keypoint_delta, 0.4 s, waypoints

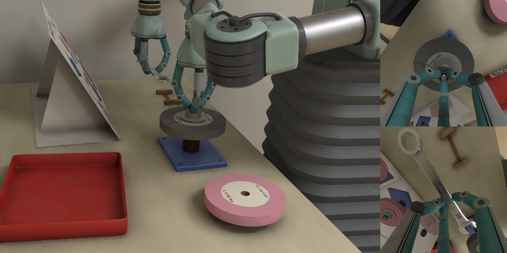R -92 369 1227, 0 100 0, 75 0 -66, 9, tips 0 -5 145, 24 12 146, -5 3 145. L 32 367 975, 0 100 0, 11 0 -99, 14, tips 0 15 146, 13 -7 145, -14 -7 145. Base. Camera 493, 3 40 92, 100 -6 0

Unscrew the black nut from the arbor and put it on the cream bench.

R500499500496501504505501496t500520486i470484482m527484476 L499499501480500497522501500t500503500i503499500m497499500 B500500500
